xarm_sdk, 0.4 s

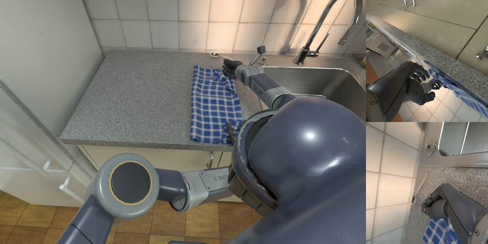R 538 -743 61, 99 -7 -9, -12 -76 -64, 0, tips 15 40 125, 21 49 125, 4 47 125, -12 47 122, -28 49 109. L 265 -460 50, 90 -42 -10, 42 81 42, 40, tips 15 -19 124, 21 -74 126, 4 -75 125, -13 -75 122, -27 -77 109. Camera 88 -54 573, 47 -42 -77, -67 -75 0
right.set_servo_cartesian([538.3, -742.5, 60.9, -98.3, -50.1, -87.9])
right.set_gripper_position(0)
right.move_thumb(14.7, 39.7, 124.9)
right.move_index(21.0, 49.3, 125.3)
right.move_middle(3.6, 46.8, 125.4)
right.move_ring(-12.3, 47.1, 121.9)
right.move_little(-27.6, 49.2, 109.3)
left.set_servo_cartesian([264.6, -460.2, 50.4, 103.3, 64.7, 77.0])
left.set_gripper_position(359)
left.move_thumb(15.2, -19.1, 124.5)
left.move_index(20.8, -74.5, 125.7)
left.move_middle(4.4, -74.6, 124.9)
left.move_ring(-12.8, -75.0, 122.0)
left.move_little(-27.2, -76.9, 109.0)

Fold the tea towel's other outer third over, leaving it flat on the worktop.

right.set_servo_cartesian([538.5, -742.2, 61.0, -98.3, -50.1, -87.9])
right.move_thumb(15.5, 44.8, 123.5)
right.move_index(20.3, 45.3, 124.0)
right.move_middle(3.7, 45.7, 124.8)
right.move_little(-27.8, 49.5, 109.3)
left.set_servo_cartesian([246.2, -407.7, 65.8, 114.4, 68.8, 83.5])
left.move_thumb(15.0, -18.6, 124.0)
left.move_index(20.8, -74.4, 125.7)
left.move_middle(4.4, -74.7, 124.9)
left.move_ring(-12.8, -75.2, 122.0)
left.move_little(-27.1, -77.0, 108.9)
